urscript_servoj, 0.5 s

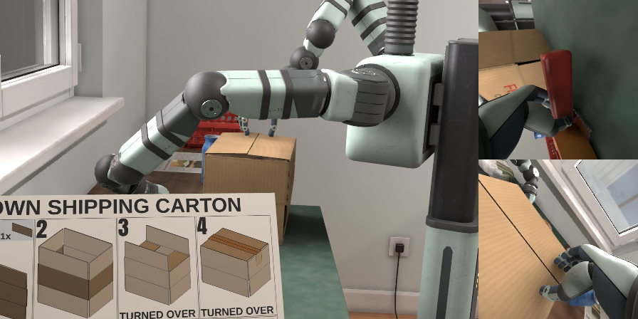R joints 144 14 63 137 50 9 9, 374 -9 969, 1 0 -100, 92 38 1, 45, tips 12 11 105, 18 69 105, 3 69 105, -10 71 102. L joints 97 39 22 64 -39 -65 -155, 521 235 794, 43 -57 -70, 80 61 0, 15, tips 15 -25 104, 19 -53 105, 4 -53 105, -10 -53 102. Torso joints 672. Base. Camera -295 1558 1274, 41 -89 -22, -90 -43 4
servoj([2.5192, 0.2412, 1.1041, 2.3914, 0.8652, 0.1582, 0.1544]) # right
rq_move(111) # right
set_thumb([0.012, 0.011, 0.105]) # right
set_index([0.018, 0.069, 0.105]) # right
set_middle([0.003, 0.069, 0.105]) # right
set_ring([-0.010, 0.071, 0.102]) # right
servoj([1.6846, 0.6821, 0.3865, 1.1101, -0.6869, -1.1336, -2.7063]) # left
rq_move(206) # left
set_thumb([0.015, -0.025, 0.104]) # left
set_index([0.019, -0.053, 0.105]) # left
set_middle([0.004, -0.053, 0.105]) # left
set_ring([-0.010, -0.053, 0.102]) # left
set_torso([0.672])
set_base([0.000, 0.000, 0.0000])

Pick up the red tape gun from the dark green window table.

servoj([2.5138, 0.2377, 1.1003, 2.3957, 0.8646, 0.1659, 0.1564]) # right
rq_move(104) # right
set_thumb([0.013, 0.009, 0.105]) # right
set_index([0.018, 0.070, 0.105]) # right
set_middle([0.003, 0.070, 0.105]) # right
servoj([1.8336, 0.7366, 0.3397, 1.2323, -0.7308, -1.1274, -2.6835]) # left
rq_move(255) # left
set_thumb([0.019, -0.065, 0.080]) # left
set_index([0.016, -0.030, 0.094]) # left
set_middle([0.004, -0.041, 0.099]) # left
set_ring([-0.010, -0.048, 0.100]) # left
set_base([0.000, 0.000, -0.0001])
